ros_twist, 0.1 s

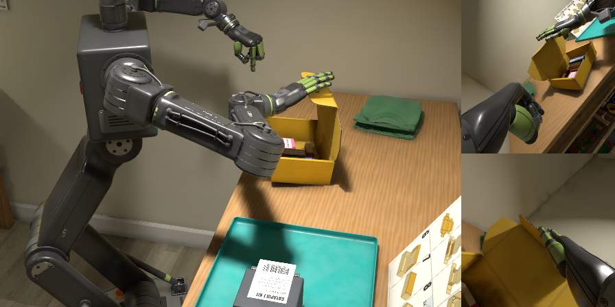R 518 -35 1022, 75 11 -65, 60 29 74, 28, tips 55 105 73, 27 143 97, 4 153 102, -18 145 97, -40 123 85. L 425 297 1021, 19 -18 -97, -70 67 -26, 0, tips 21 -44 81, 18 -48 125, 6 -43 74, -10 -40 67, -22 -38 60. Base. Camera 66 -1422 1732, 14 85 -50, 98 -17 -2

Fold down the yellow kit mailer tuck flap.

right_twist: {linear: {x: 0.004, y: 0.002, z: -0.031}, angular: {x: 0.00, y: 0.00, z: 0.00}}
right_gripper: {position: 0.030}
right_thumb: {thumb_x: 0.005, thumb_y: -0.013, thumb_z: 0.005}
right_index: {index_x: 0.000, index_y: 0.000, index_z: 0.000}
right_middle: {middle_x: 0.000, middle_y: 0.000, middle_z: 0.000}
right_ring: {ring_x: 0.000, ring_y: 0.000, ring_z: 0.000}
right_little: {little_x: 0.000, little_y: 0.000, little_z: 0.000}
left_twist: {linear: {x: 0.000, y: 0.000, z: 0.000}, angular: {x: 0.00, y: 0.00, z: 0.00}}
left_gripper: {position: 0.000}
left_thumb: {thumb_x: 0.000, thumb_y: 0.000, thumb_z: 0.000}
left_index: {index_x: 0.000, index_y: 0.000, index_z: 0.000}
left_middle: {middle_x: 0.000, middle_y: 0.000, middle_z: 0.000}
left_ring: {ring_x: 0.000, ring_y: 0.000, ring_z: 0.000}
left_little: {little_x: 0.000, little_y: 0.000, little_z: 0.000}
cmd_vel: {linear: {x: 0.000, y: 0.000}, angular: {z: 0.00}}
